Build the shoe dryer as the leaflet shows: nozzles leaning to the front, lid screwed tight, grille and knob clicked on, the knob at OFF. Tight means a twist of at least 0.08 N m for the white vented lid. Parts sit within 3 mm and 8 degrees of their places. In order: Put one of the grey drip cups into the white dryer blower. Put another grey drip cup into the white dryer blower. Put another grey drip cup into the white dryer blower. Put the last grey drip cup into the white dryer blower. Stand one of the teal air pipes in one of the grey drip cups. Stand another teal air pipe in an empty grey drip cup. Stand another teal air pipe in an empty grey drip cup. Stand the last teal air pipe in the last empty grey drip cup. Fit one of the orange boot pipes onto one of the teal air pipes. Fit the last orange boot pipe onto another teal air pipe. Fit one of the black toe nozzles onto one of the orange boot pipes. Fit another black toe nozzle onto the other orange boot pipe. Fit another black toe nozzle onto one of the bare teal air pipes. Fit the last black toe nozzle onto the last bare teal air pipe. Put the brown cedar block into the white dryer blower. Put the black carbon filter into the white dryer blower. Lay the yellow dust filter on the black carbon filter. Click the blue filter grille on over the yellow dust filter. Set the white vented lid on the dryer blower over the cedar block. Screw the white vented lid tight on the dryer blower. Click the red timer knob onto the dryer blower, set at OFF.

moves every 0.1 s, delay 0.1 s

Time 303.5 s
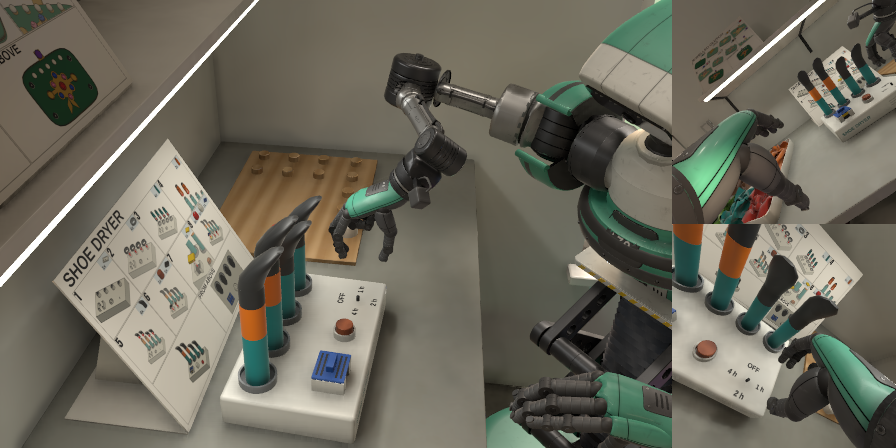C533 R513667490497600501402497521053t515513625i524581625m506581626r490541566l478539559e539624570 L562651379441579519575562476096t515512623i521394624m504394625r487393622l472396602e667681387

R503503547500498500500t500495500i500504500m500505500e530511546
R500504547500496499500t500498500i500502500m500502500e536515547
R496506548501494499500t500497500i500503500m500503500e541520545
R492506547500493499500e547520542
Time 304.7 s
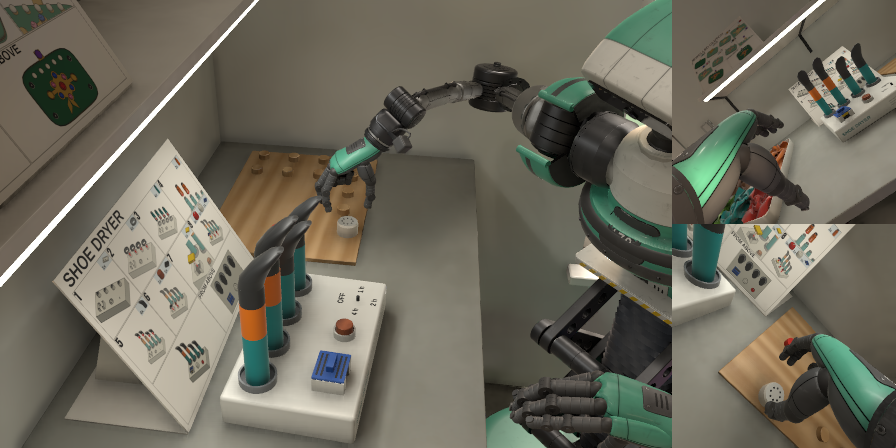C533 R507678546500600500400500492064t515508625i524586626m506586626r490541566l478539559e589642610 L562651379441579519575562476096t515512623i521394624m504394625r487393622l472396602e668680387

R500515508
R500509504
R501504502
hold
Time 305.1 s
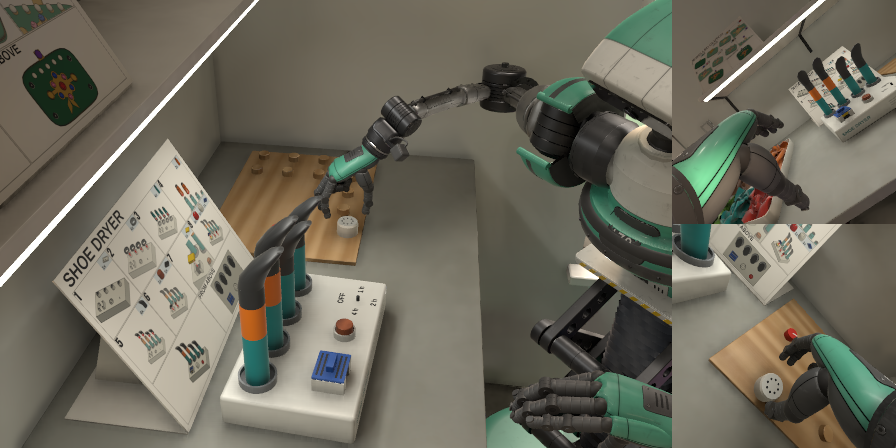C533 R506685550500600500400500491064t515508625i524586626m506586626r490541566l478539559e593643611 L562651379441579519575562476096t515512623i521394624m504394625r487393622l472396602e668680387

hold
hold
R500502500 L500500500
R501504501
R501508501
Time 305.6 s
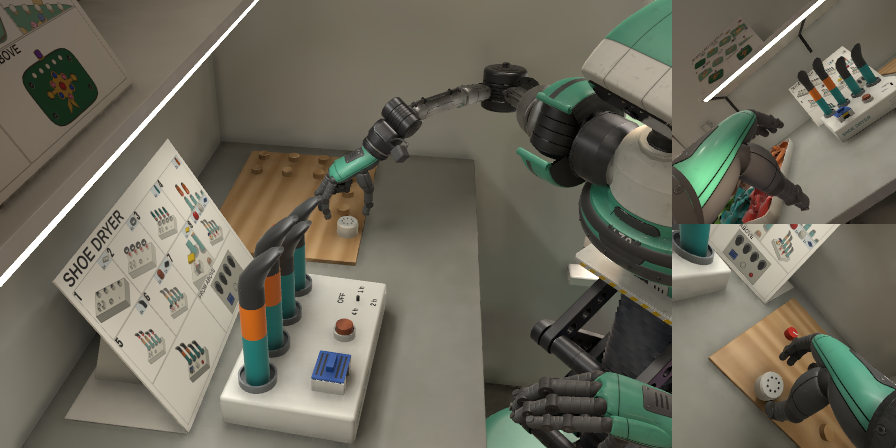C533 R507685550500600500400500491064t515508625i524586626m506586626r490541566l478539559e594643611 L562651379441579519575562476096t515512623i521394624m504394625r487393622l472396602e668680387

R502510501t500501500m500499500
R502511501i500499500e503503500
R502511501m500498500
R501510500t500504500i500498500m500498499l501500500
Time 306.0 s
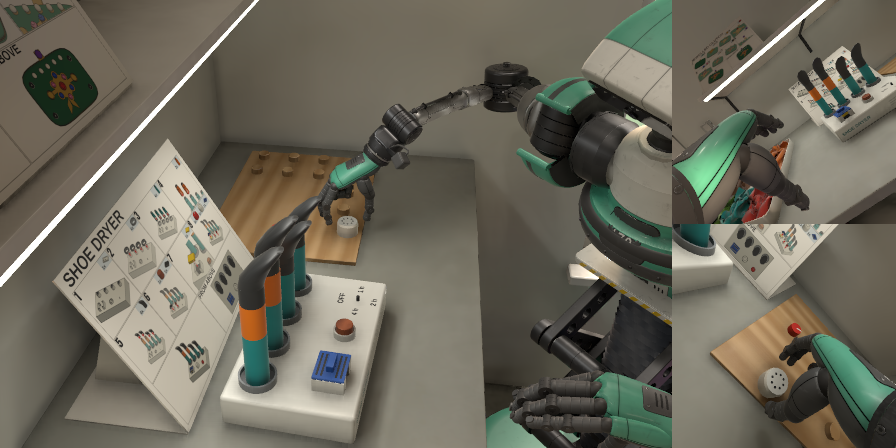C533 R507689551500600500400500491063t515508625i524586626m506586626r490541566l478539559e595643611 L562651379441579519575562476096t515512623i521394624m504394625r487393622l472396602e668680387

R501508500t500501500m500499500
R501506500t500504500i500498500m500498500
R500503500t500499500i500499500m500501500
Ri500501500
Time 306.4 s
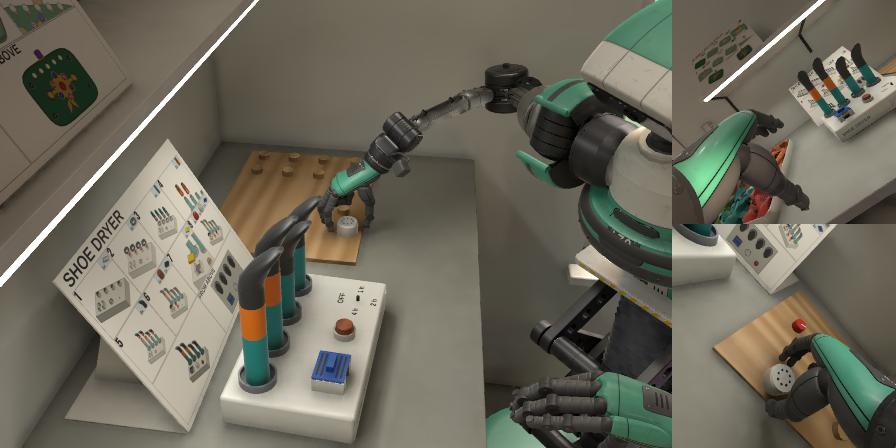C533 R508693551500600500400500491059t515511625i524584626m506584625r490541566l479539559e595643611 L562651379441579519575562476096t515512623i521394624m504394625r487393622l472396602e668680387

Ri500501500m500501500
R500500500t500502500i500497500m500497500
Rt500508500i500491500m500491500
Rt500512500i500488500m500488500
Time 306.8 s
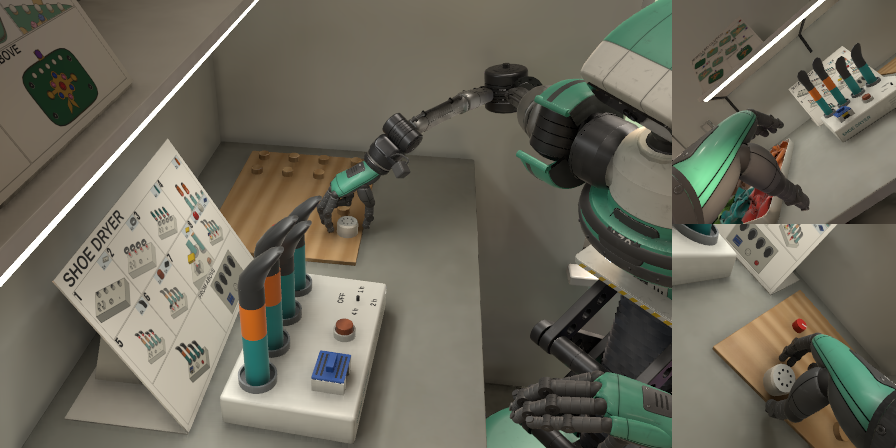C533 R507694551500600500400500491057t515511625i524583626m506583625r490541566l479539559e595643611 L562651379441579519575562476096t515512623i521394624m504394625r487393622l472396602e668680387

Rt500511500i500488500m500488500
Rt500509500i500494500m500495500
Rt500501499i500499499m500499499
Rt501508498i499497499m500497498r500500499l500500499
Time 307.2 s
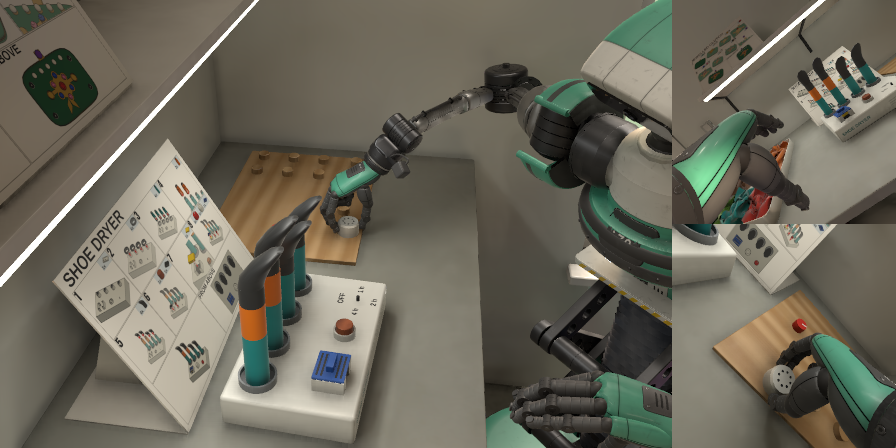C533 R507694551500600500400500491039t515519625i524573626m506573626r490541566l479539559e595643611 L562651379441579519575562476096t515512623i521394624m504394625r487393622l472396602e668680387

Rt501515497i499493499m500493498r500500497l500500497
Rt501517496i499492498m500492498
Rt501517496i499490498m500491498r500500497
Rt501517496i499490498r500500497l501501498
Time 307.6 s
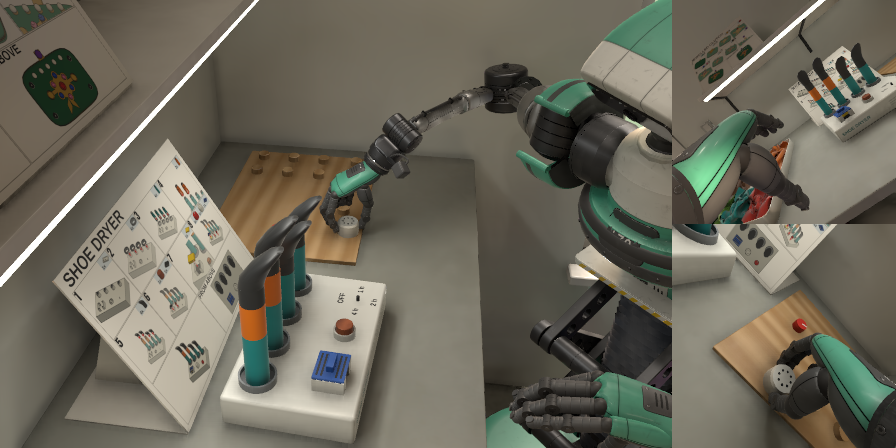C533 R507694551500600500400500491038t515520624i524572625m506573625r490540563l479540556e595643611 L562651379441579519575562476096t515512623i521394624m504394625r487393622l472396602e668680387

Rm500491498l501501498
Rr500500497l500501498
hold
R500497501r500501497l500500498
R500494501
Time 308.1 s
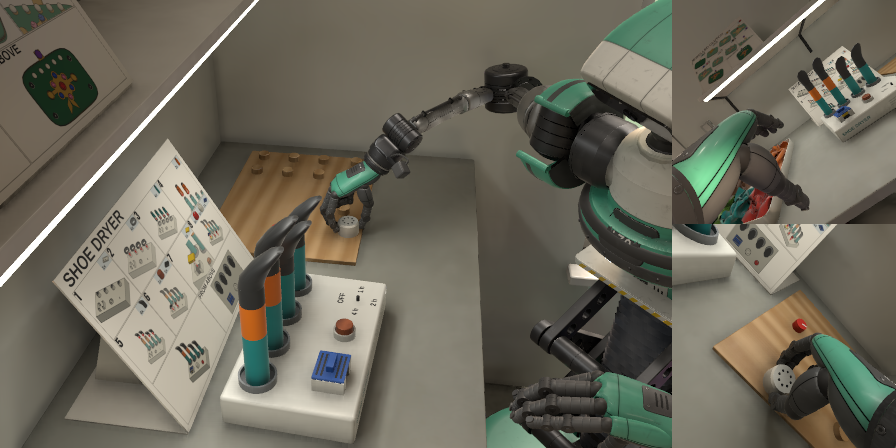C533 R507694551500600500400500491037t515520624i524572625m506572625r490541559l479541554e595643611 L562651379441579519575562476096t515512623i521394624m504394625r487393622l472396602e668680387

R501488500r500501498l500501498
R501482500
R501474499e498503499
R501469497500499500500r500501499
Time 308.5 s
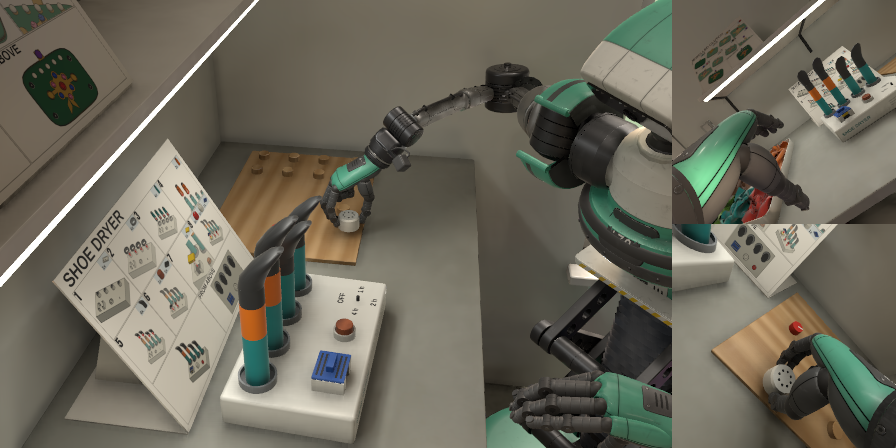C533 R508689551500600500400500491037t515520624i524572625m506572625r490542557l478541552e595643611 L562651379441579519575562476096t515512623i521394624m504394625r487393622l472396602e668680387

R502467490500497500500
R504469483500495500500
R506479473500492500500
R506489466500490500500
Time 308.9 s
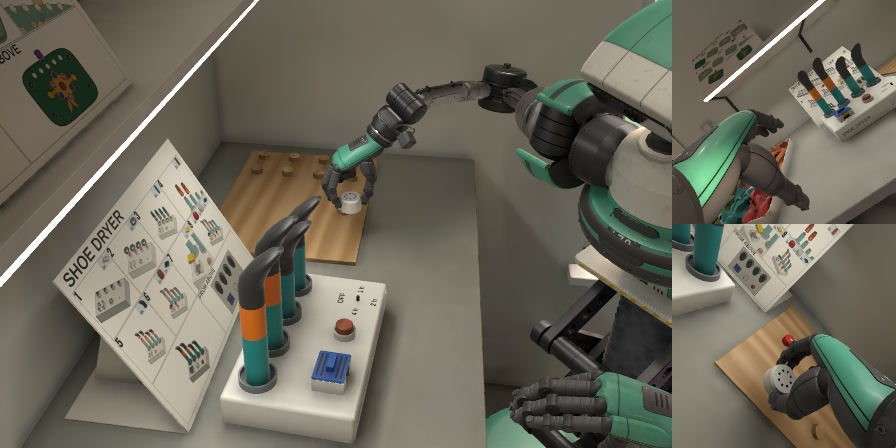C533 R509676547499600500401499487037t515520624i524572625m506572625r490542556l478542551e592643611 L562651379441579519575562476096t515512623i521394624m504394625r487393622l472396602e668681387

R507495462500490500500e476496495
R508497462500490500500
R508496462499489500500
R508494462499489500500
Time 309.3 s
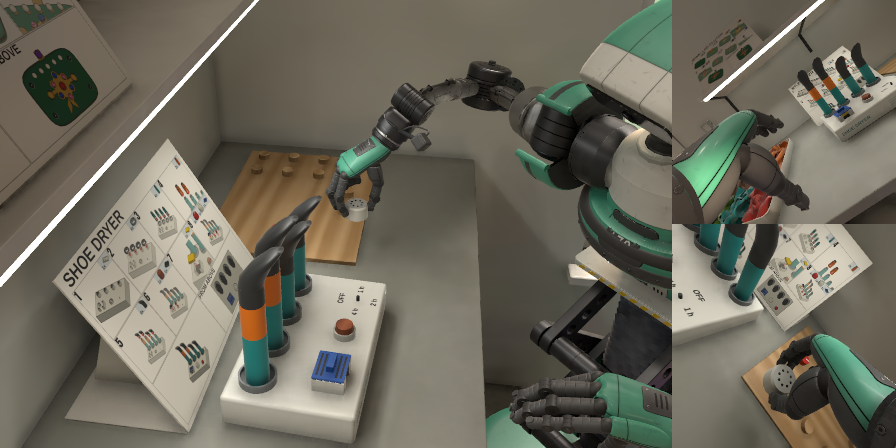C533 R511673532499600500404499473037t515520624i524572625m506572625r490542556l478542551e582641609 L562651379441579519575562476096t515512623i521394624m504394625r487393622l472396602e667681387

R508495463500489500500
R507496463500490500500
R506496462499490500500
R504496462499491500500
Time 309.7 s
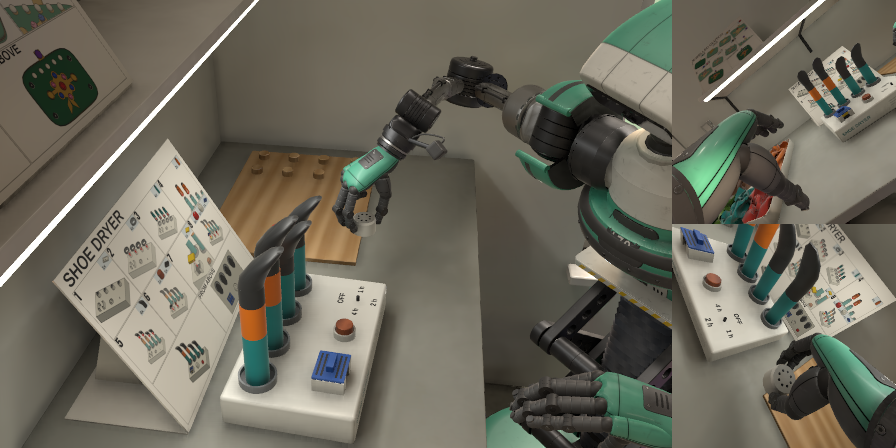C533 R514671516499600500409499458037t515520624i524572625m506572625r490542556l478542551e570637604 L562651379441579519575562476096t515512623i521394624m504394625r487393622l472396602e667681387

R502498462500492500500
R500499462500492500500e471487477
R498499461499492500500e472486475
R496499460499493501500e473487473
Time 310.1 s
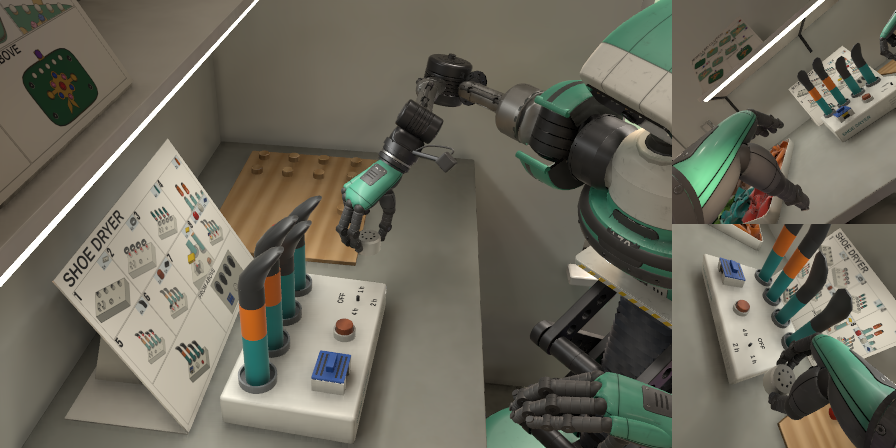C533 R515670500499600500415500447037t515520624i524572625m506572625r490542556l478542551e557632595 L562651379441579519575562476096t515512623i521394624m504394625r487393622l472396602e668681387

R495501461500494501500e473490470
R494501461500494500500e476491470
R493500462499494500500e479492469
R494499463499494500500
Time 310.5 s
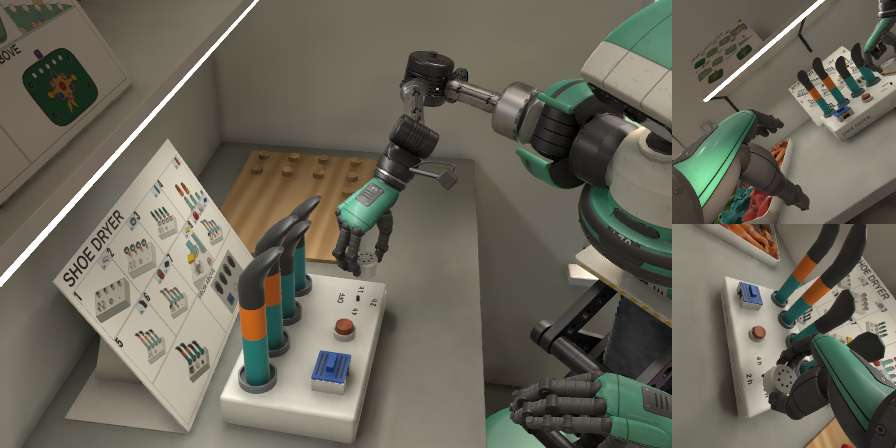C533 R513670483499600500421500439037t515520624i524572625m506572625r490542556l478542551e546627583 L562652379441579519575562476096t515512623i521394624m504394625r487393622l472396602e668681387

R495500466499494501500
R495500467499495501500
R493501470500495501500
R493502473500496500500
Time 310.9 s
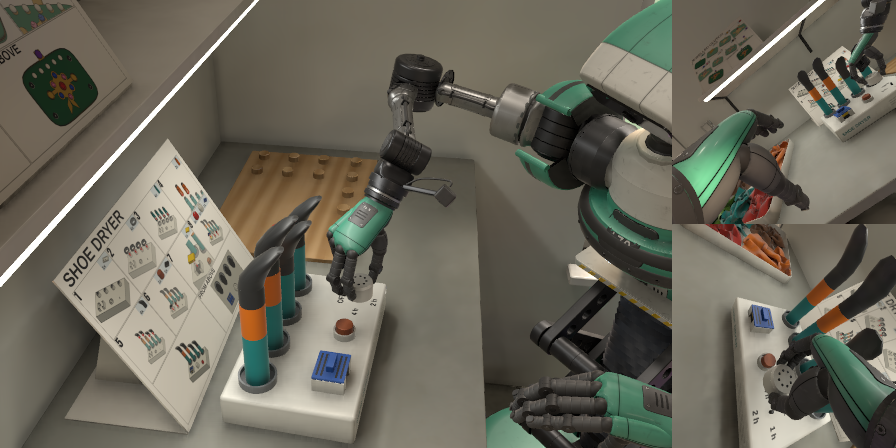C533 R510670468499600499426499433037t515520624i524572625m506572625r490542556l478542551e539625570 L562651379441579519575562476096t515512623i521394624m504394625r487393622l472396602e667681387

R492505481499497500500
R491508489499498500500
R492510496
R495509500
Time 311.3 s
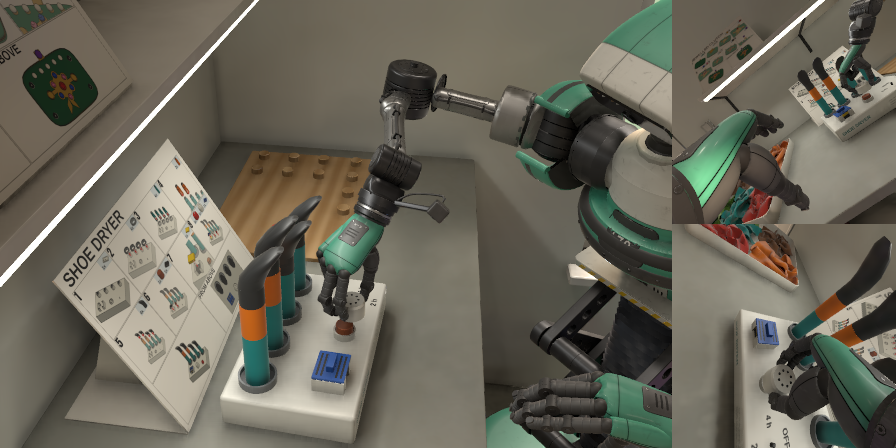C533 R506672459500600499429499429037t515520624i524572625m506572625r490542556l478542551e535625562 L562651379441579519575562476096t515512623i521394624m504394625r487393622l472396602e667681387

R497507501
R499505500
hold
hold
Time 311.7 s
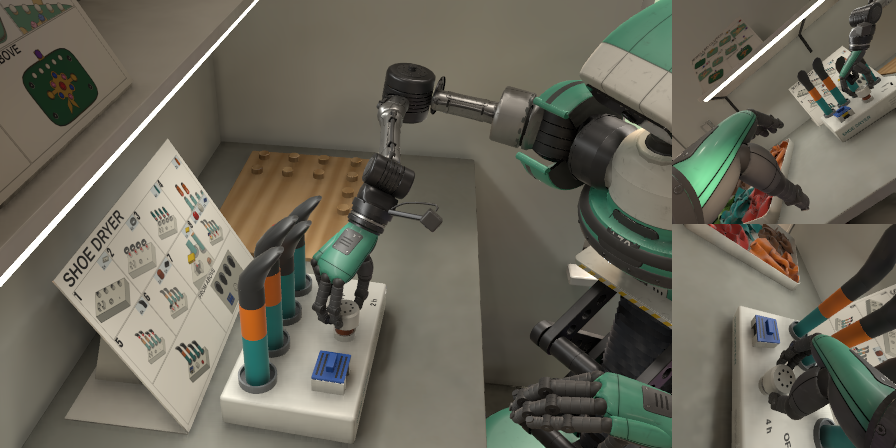C533 R505676459499600499430499429037t515520624i524572625m506572625r490542556l478542551e535626562 L562651379441579519575562476096t515512623i521394624m504394625r487393622l472396602e667681387

hold
R500500501500500501500
R499501501500500502500
R499503500500500502500
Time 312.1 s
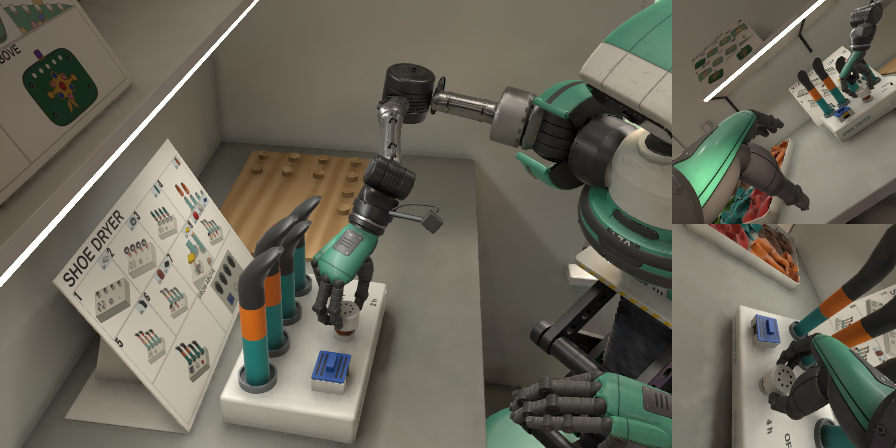C533 R505676459499600499430498429037t515520624i524572625m506572625r490542556l478542551e535626562 L562651379441579519575562476096t515512623i521394624m504394625r487393622l472396602e667681387

R499504500
R500504500
R500504500e500497499
R500504499t502517497m500491497r499501499l500500499
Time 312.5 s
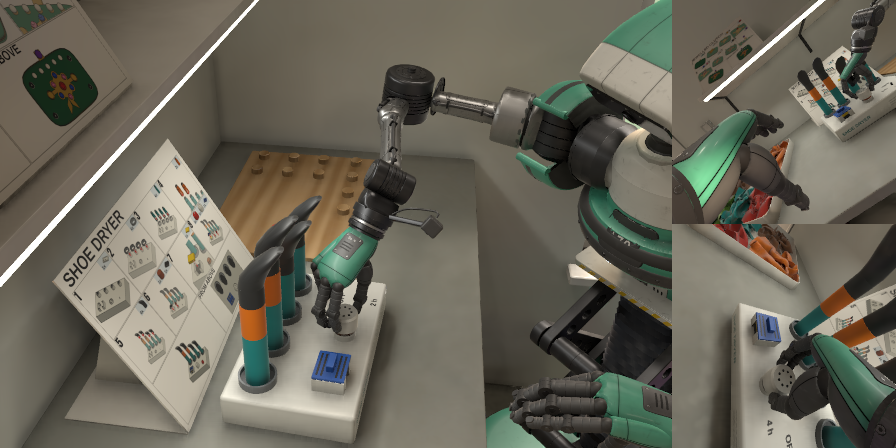C533 R504678459497600499430497429037t515520624i524572625m506572625r490542556l478542551e535627562 L562651379441579519575562476096t515512623i521394624m504394625r487393622l472396602e667681387

R500503499
hold
hold
hold
hold
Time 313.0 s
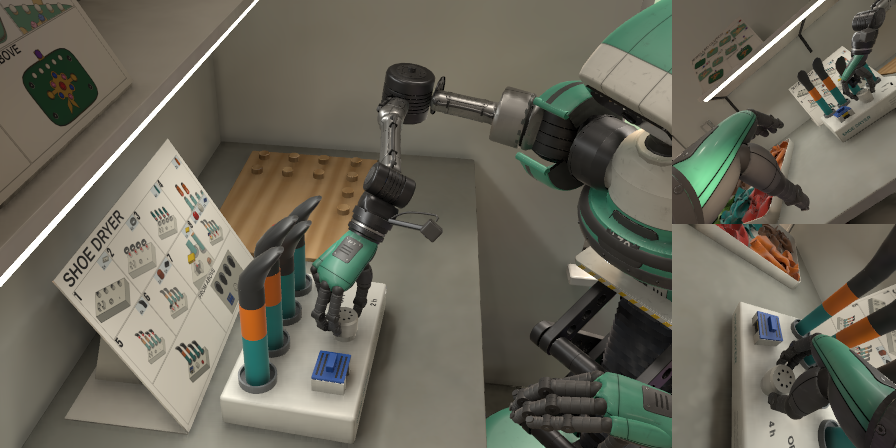C533 R504679459497600499430497429037t516520624i524572625m507572625r489543556l478542551e535626562 L562651379441579519575562476096t515512623i521394624m504394625r487393622l472396602e667681387

R501500501501500498500
R501500501501500497500
R500501501
hold
hold
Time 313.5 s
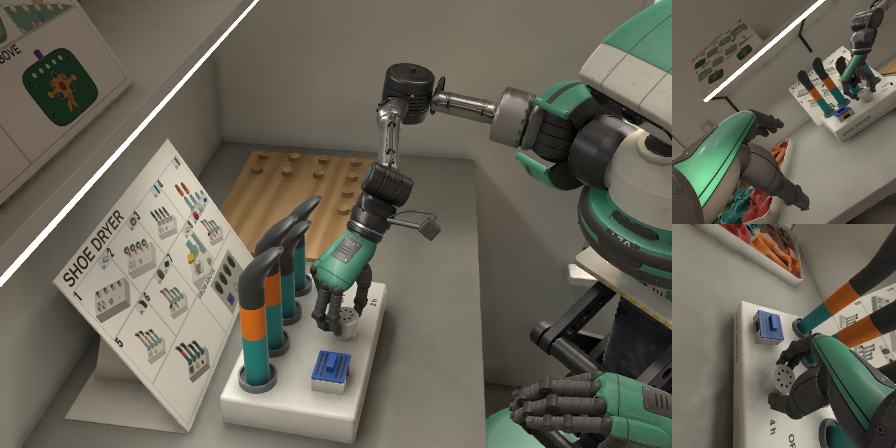C533 R504679459500600500430500429037t516520624i524572625m507572625r489543556l478542551e535626562 L562651379441579519575562476096t515512623i521394624m504394625r487393622l472396602e667681387

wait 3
R501500500
R501501500
hold
R500501500
hold
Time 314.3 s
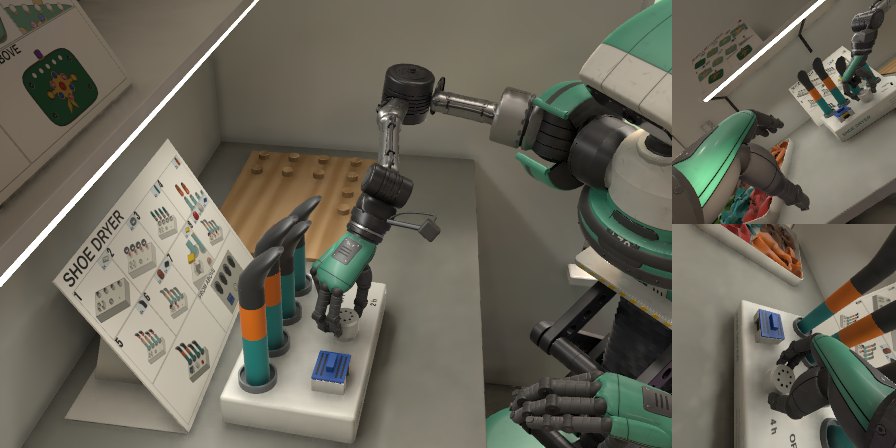C533 R504680459500600500430500429037t516520624i524572625m507572625r489543556l478542551e535627562 L562651379441579519575562476096t515512623i521394624m504394625r487393622l472396602e667681387

R500501500
R500501500
R500502500
hold
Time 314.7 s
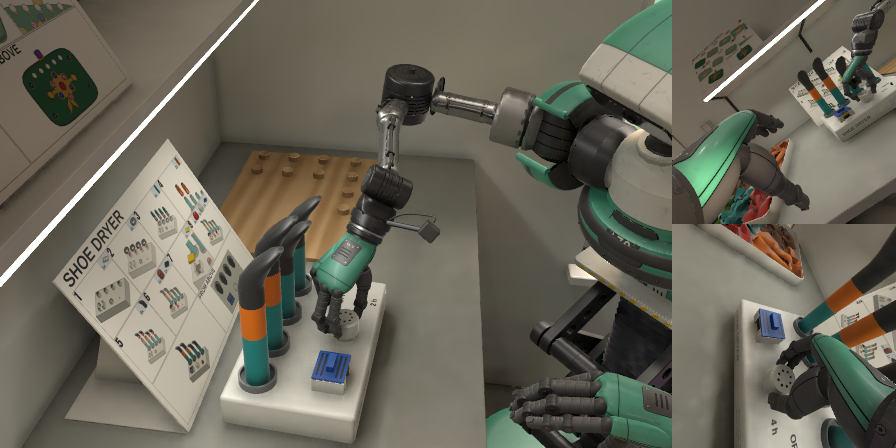C533 R504680459500600500430500429037t516520624i524572625m507572625r489543556l478542551e535627562 L562651379441579519575562476096t515512623i521394624m504394625r487393622l472396602e667681387

R500501501
R501501501
R501502501
hold
R500500500
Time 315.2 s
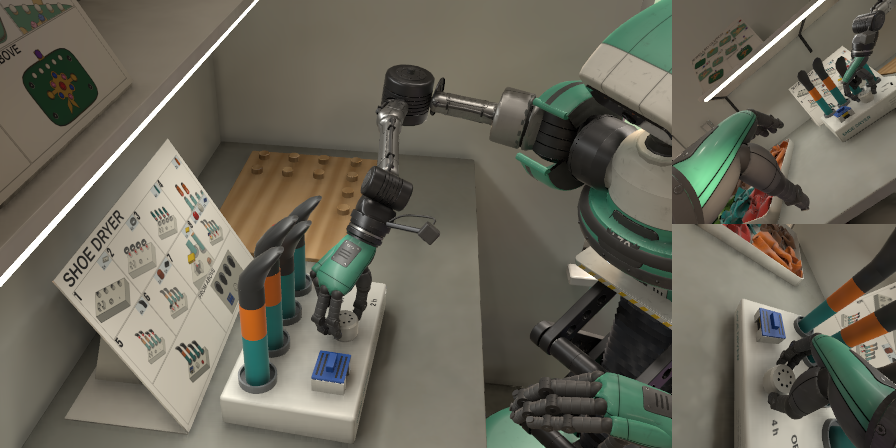C533 R504681459500600500430500429037t516520624i524572625m507572625r489543556l478542551e535627562 L562651379441579519575562476096t515512623i521394624m504394625r487393622l472396602e667681387

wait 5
R501500501t500516497
R501500501500503500500t500515497i499492499m499492498
R501500501500506500500t500514498m499493498
R501501501500510500500t501513498i499493499
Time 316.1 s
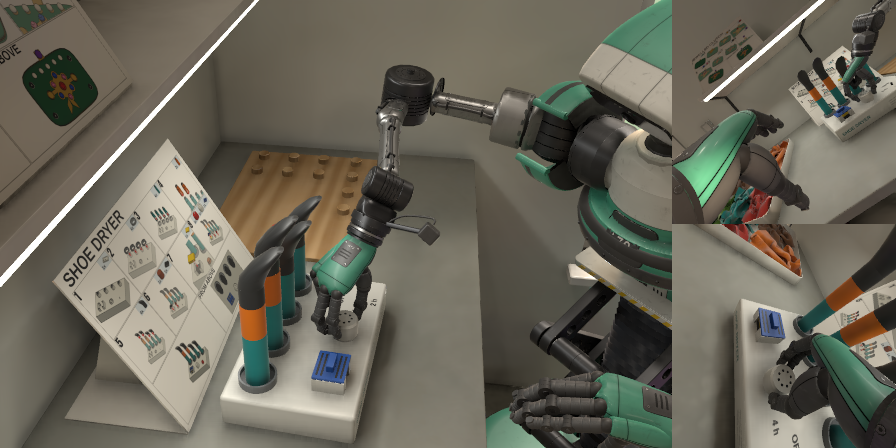C533 R504681459500600500428500431037t515520624i524572626m506572625r489543556l478542551e535627561 L562651379441579519575562476096t515512623i521394624m504394625r487393622l472396602e667681387

R500501500500514500500t501512498
R500501501501516500500
R500501501501516500500
R500501500500516500500m500493498
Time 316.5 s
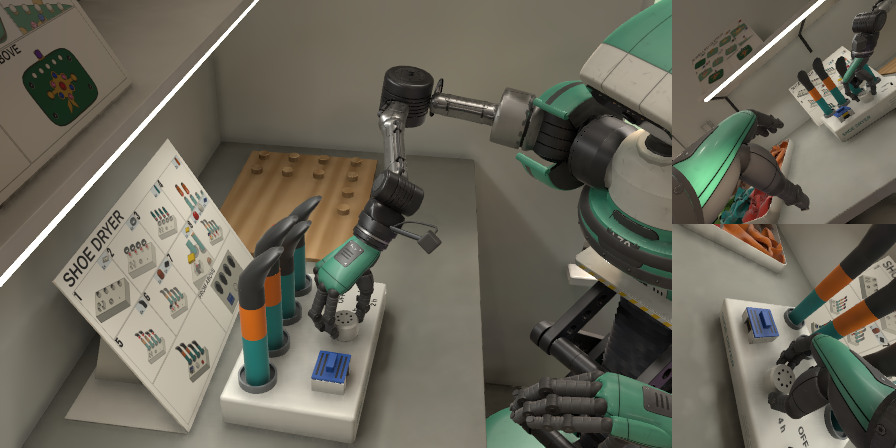C533 R504681459500600500415500447037t516520625i524572626m506572625r489543556l478542551e534627559 L562651379441579519575562476096t515512623i521394624m504394625r487393622l472396602e667681387

R500501501500516500500t500511498
R500501501500517500500
R500501501501517500500
R501501501501516500500
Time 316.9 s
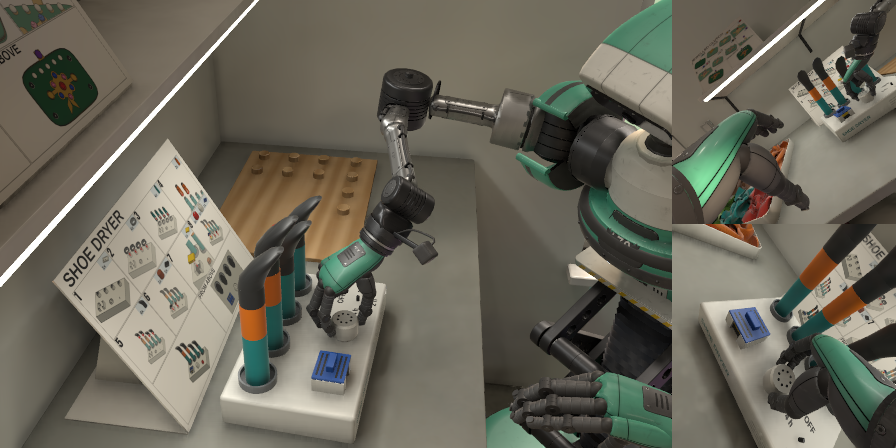C533 R504681459500600500405499468038t516520625i524572626m506572625r489543556l478542551e533626554 L562651379441579519575562476096t515512623i521394624m504394625r487393622l472396602e667681387

R500501501500516500500
R500500501500516500500
R500501501500517500500
R500501500500517499500
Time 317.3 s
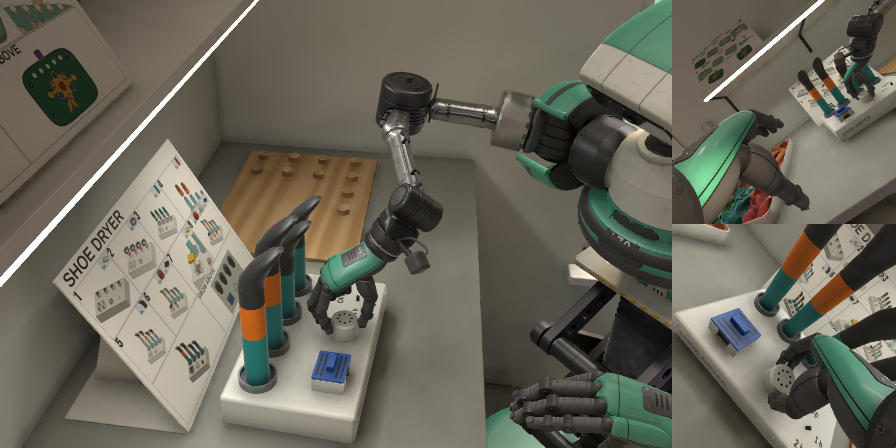C533 R504681459500600500400499491038t516520624i524572626m506572625r489543556l478542551e532626549 L562651379441579519575562476096t515512623i521394624m504394625r487393622l472396602e667681387

R501501501501516499500
R501501501501516500500
R501501501500516500500
R500501501500516500500
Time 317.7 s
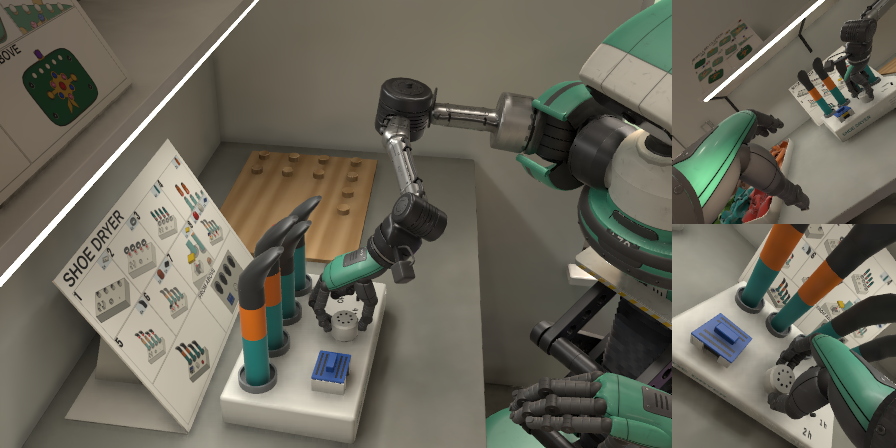C533 R504681459500600500401500515038t516520624i524572626m506572625r489543556l478542551e531626542 L562651379441579519575562476096t515512623i521394624m504394625r487393622l472396602e667681387

R500501501500516500500
R501500501501516500500
R501501500501516500500t499512498m500495499
R501501500500516500500
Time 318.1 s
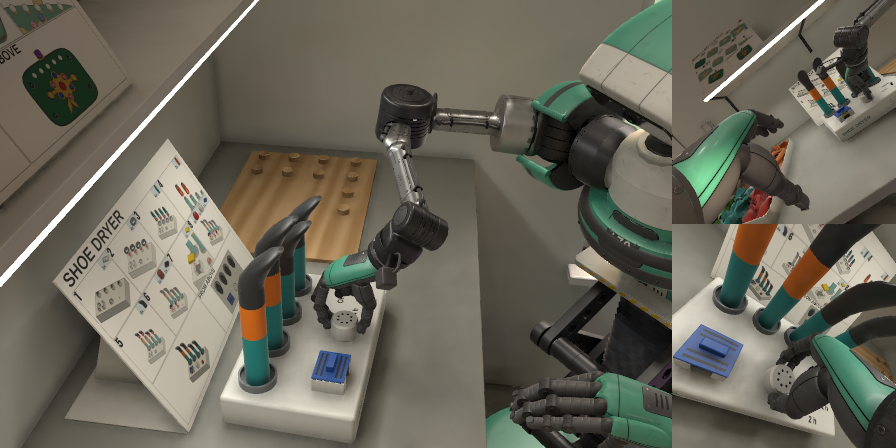C533 R504681459500600500407500537038t516519624i524572626m506572625r489543556l478542551e531627536 L562651379441579519575562476096t515512623i521394624m504394625r487393622l472396602e667681387

R501501501500517500500
R500501501500516499500
R500500501500516499500
R501501501500516500500
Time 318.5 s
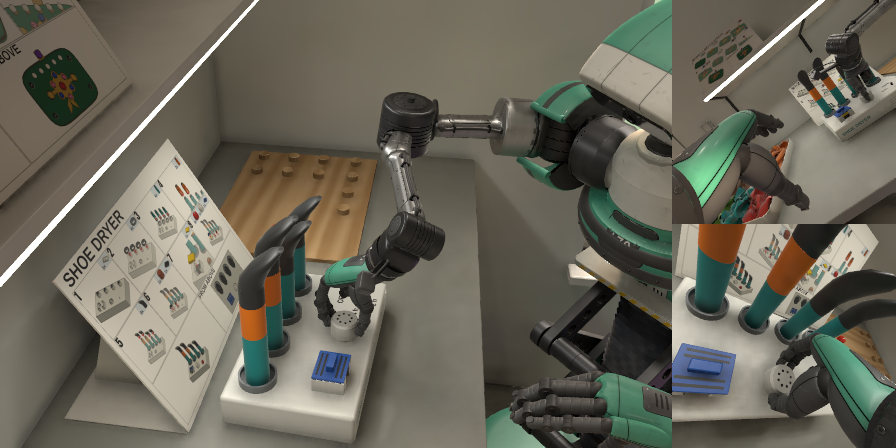C533 R504681459500600500419500558038t515519624i524572626m506572625r489543556l478542551e531628530 L562651379441579519575562476096t515512623i521394624m504394625r487393622l472396602e667681387

R501501501500516500500
R500500501500516500500
R500501501500515500500
R501501500500512500500
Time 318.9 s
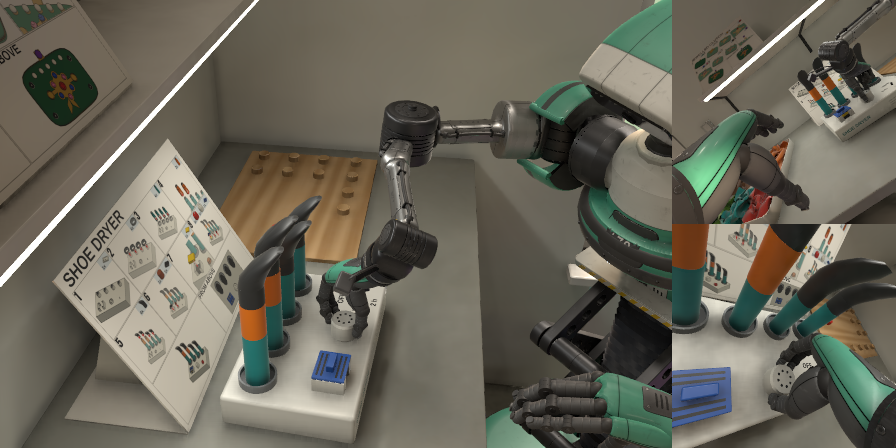C533 R504681459500600500434500575038t515519624i524572626m506572625r489543556l478542551e532630525 L562651379441579519575562476096t515512623i521394624m504394625r487393622l472396602e667681387

R501501501500508499500
hold
R500500500500501500500
hold
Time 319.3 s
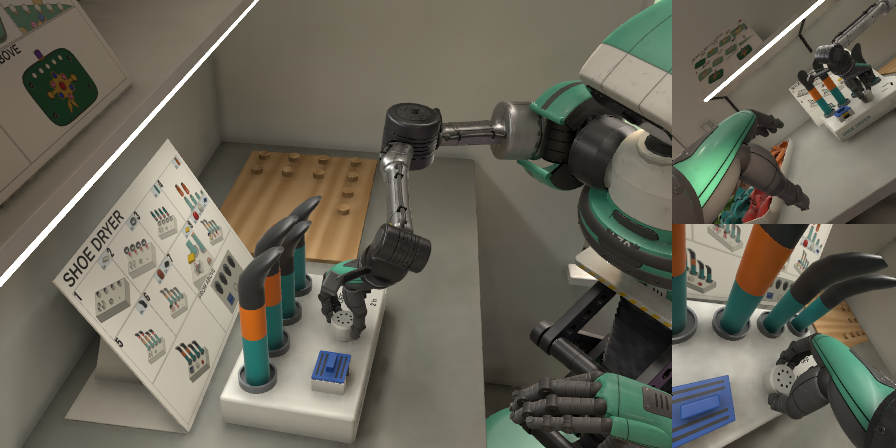C533 R504681459500600500442500582038t515519624i524572626m506572625r489543556l478542551e533630522 L562651379441579519575562476096t515512623i521394624m504394625r487393622l472396602e667681387

hold
Rt500510499i499495499e501494500
Rt500504500i500498500m500498500
Rt500499500i500501500m500501500
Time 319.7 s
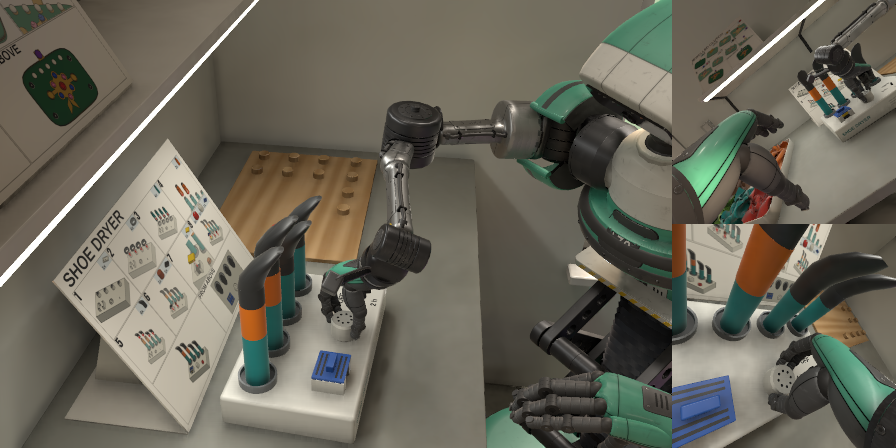C533 R504681459500600500442500582038t515519625i524572626m506572625r489543556l478542551e533629522 L562651379441579519575562476096t515512623i521394624m504394625r487393622l472396602e667681387

R501501501
Rt500499500i500502500m500502500
Rt500498500i500502500m500503500
Rt500496500i500505500m500505500
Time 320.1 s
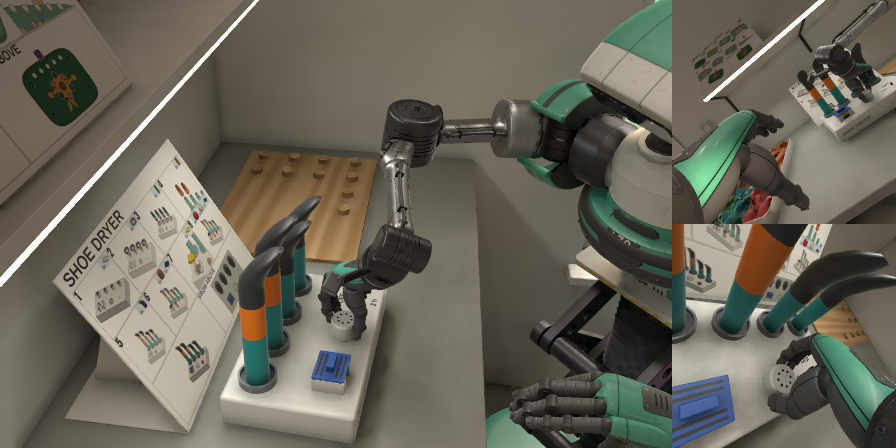C533 R504682460500600500442500582042t515517625i524574626m506574625r489543556l478542551e533629522 L562651379441579519575562476096t515512623i521394624m504394625r487393622l472396602e667681387

R500499500t500493500i500508500m500507500r500499502l500499501
Rt500496500i499506500r500498506l501498505
Rr500498505l501499504
Rr500499507l501499506
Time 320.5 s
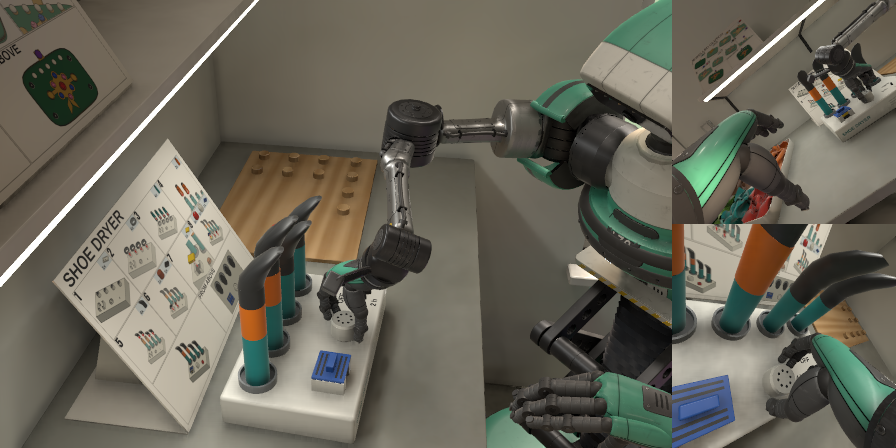C533 R504681460500600500442500582054t515512625i524581626m506581625r490541559l478540554e533629522 L562651379441579519575562476096t515512623i521394624m504394625r487393622l472396602e667681387

R500499500500497500500
R500499500500493500500t500501500r500499504l500499504e499493504
R500499500500488500500r500500502l500500502e499487508
R500500500500484500500e500484511
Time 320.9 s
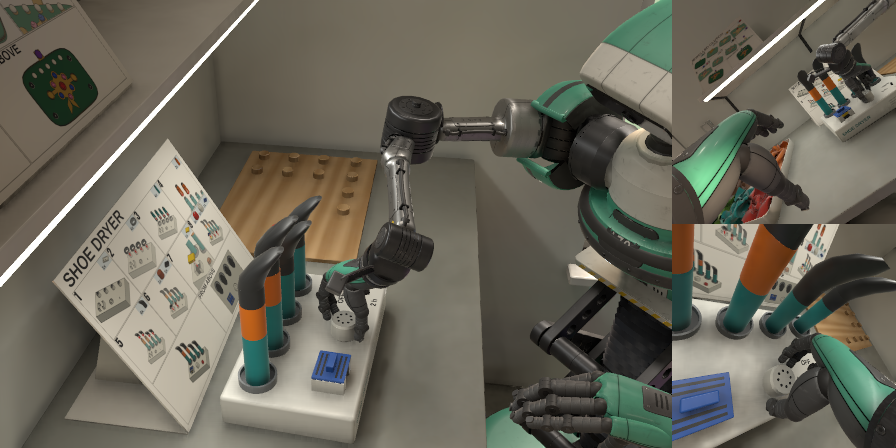C533 R504681459500600500437500578054t515512625i523581626m506581625r490540565l479539559e533627523 L562651379441579519575562476096t515512623i521394624m504394625r487393622l472396602e667681387

R500499500500481500500e500483513
R501499501500481500500e500487514
R501501501500481500500e499494515
R500498500500481500500
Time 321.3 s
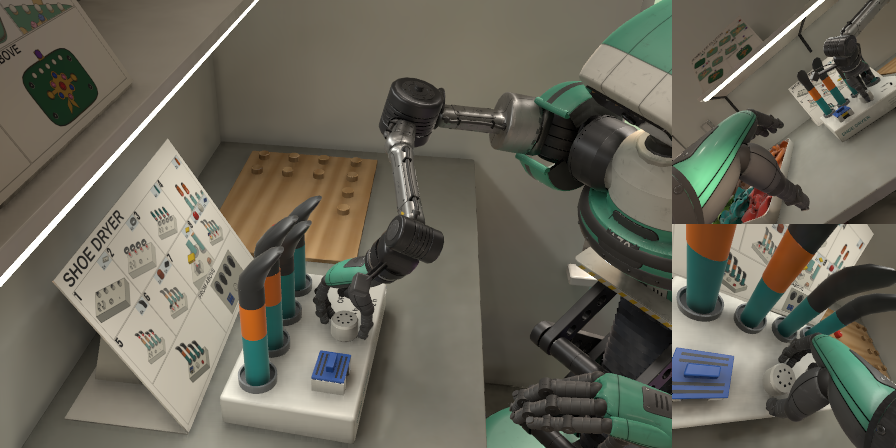C533 R504681459500600500419500558054t515512625i523581626m506581625r490541566l479539559e533621528 L562651379441579519575562476096t515512623i521394624m504394625r487393622l472396602e667681387

R500501501500481500500
R500500500500481500500
R500500500500481500500
R501499500500481500500
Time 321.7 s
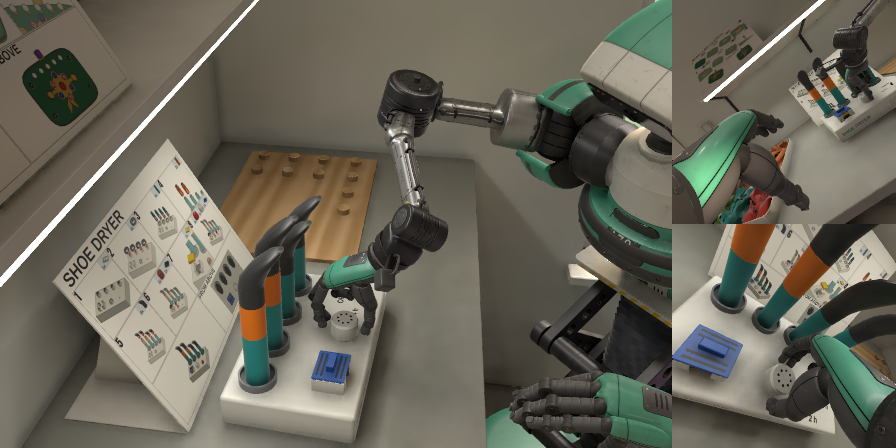C533 R504681459500600500406500533054t515512625i523581626m506581625r490541566l479539559e532620535 L562651379441579519575562476096t515512623i521394624m504394625r487393622l472396602e668681387

R501499500500481500500
R500499500499481500500
R500499500499482500500
R500499500500482500500
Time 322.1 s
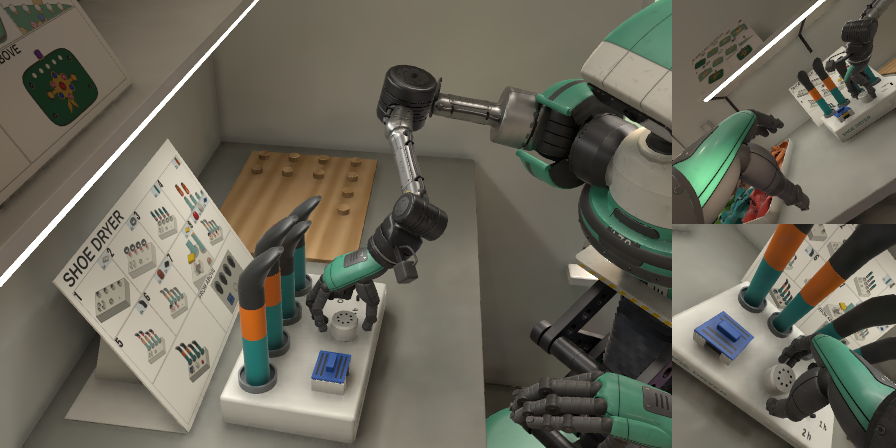C533 R504681459500600500400500505054t515512625i523581626m506581625r490541566l479539559e532621542 L562651379441579519575562476096t515512623i521394624m504394625r487393622l472396602e668681387

R500499500500481500500
R500499501500481500500
R501500501499481500500
R500500500499481500500
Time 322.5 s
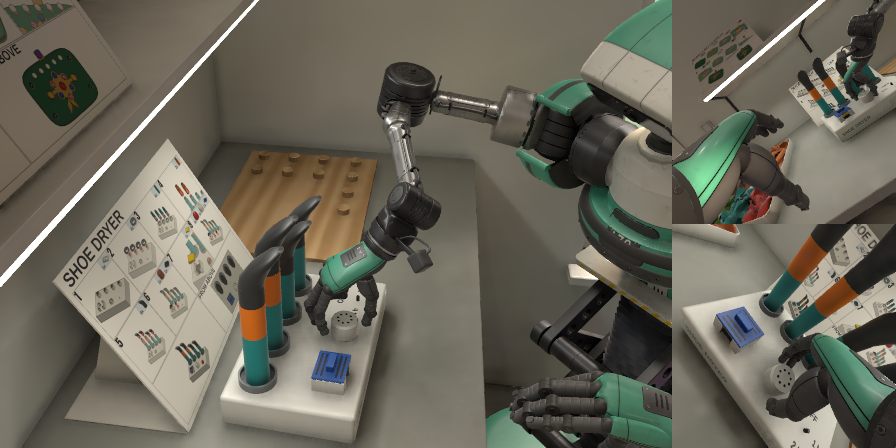C533 R504681459500600501402500478054t515512625i523581626m506581625r490541566l479539559e533622549 L562651379441579519575562476096t515512623i521394624m504394625r487393622l472396602e668681387

R500499500500481500500
R500499500500481500500
R500500500500481500500
R500500500500481500500
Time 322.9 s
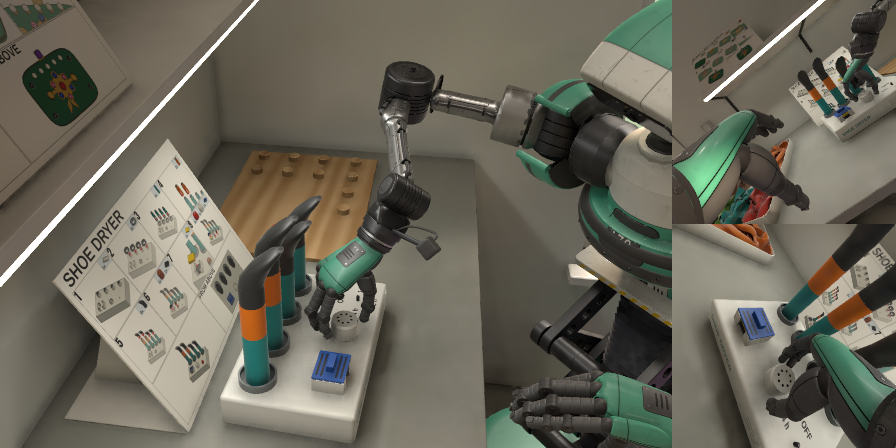C533 R504681459500600500412500452054t515512625i523581626m506581625r490541566l479539559e534624556 L562651379441579519575562476096t515512623i521394624m504394625r487393622l472396602e668681387

R500500500499482499500e503501512
R500499500499482500500
R500499501500485500500
R500500501500489500500
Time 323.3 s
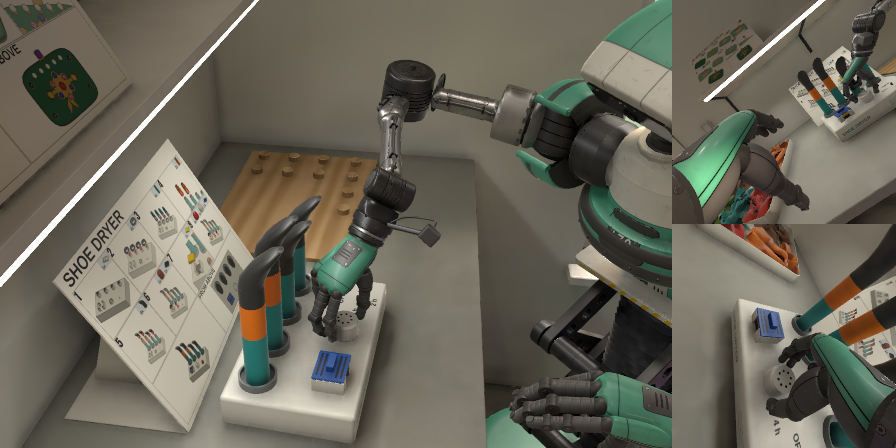C533 R504681459499600500428500430054t515512625i523581626m506581625r490541566l479539559e535625561 L562651379441579519575562476096t515512623i521394624m504394625r487393622l472396602e668680387

hold
hold
R501500500500500500500
Rt500504500i500496500m500496500
Rt500510500i500490500m500490500
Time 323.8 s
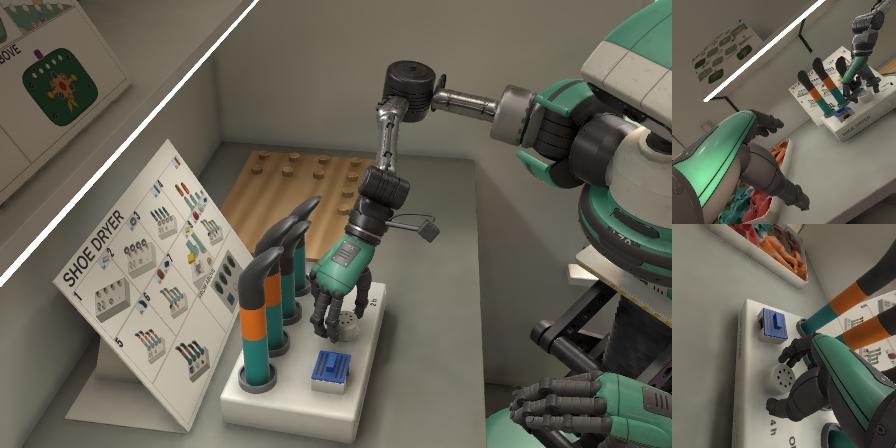C533 R504681459500600500433500425054t515512625i523581626m506581625r490541566l479539559e535625562 L562651379441579519575562476096t515512623i521394624m504394625r487393622l472396602e668680387

R500499500t500512500i500488500m500488500
Rt500502500i500498500m500499500
Rt501505499i500498499m500499499r500500499l500500499
Rt501510497i499497498m500497498r500500497l501500497
Rt501511498i499495499m500495499
